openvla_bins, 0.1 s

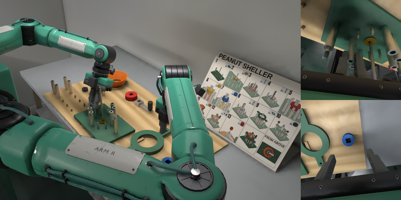R 66 114 881, -1 84 54, 62 43 -65, 70. L -230 20 1132, -25 95 18, 84 31 -45, 14. Camera 723, 1 -84 -54

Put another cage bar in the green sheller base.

128 128 128 128 128 128 162 128 128 128 128 128 128 57
